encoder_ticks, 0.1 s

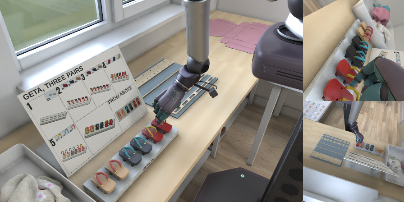R joints -34 70 -9 118 -34 -54 -26, 386 224 79, 34 -1 -94, 9 100 2, 18, tips 15 23 124, 15 68 126, 7 44 68, -10 41 61, -21 40 55. Torso joints 864. Base. Camera 58 839 703, 41 -67 -61, -85 -52 0
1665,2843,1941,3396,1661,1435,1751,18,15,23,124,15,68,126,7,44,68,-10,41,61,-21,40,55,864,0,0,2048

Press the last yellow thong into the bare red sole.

1660,2854,1941,3391,1676,1428,1739,3,15,28,123,15,63,125,7,44,68,-10,41,61,-21,40,55,864,0,0,2048
